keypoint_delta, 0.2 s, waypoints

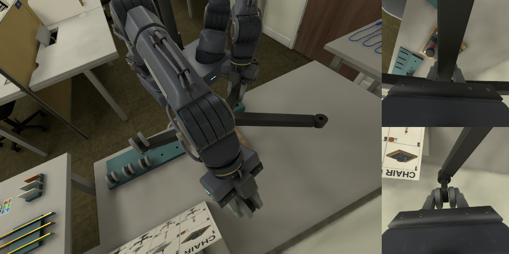R 44 414 84, 27 90 -34, 78 0 62, 43. L 80 484 467, -14 97 -22, 84 0 -55, 32. Base. Camera 1426, -15 80 58, 98 18 0

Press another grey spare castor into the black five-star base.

R500506500507499507492499494 L501500500471499517525499482 B500500500
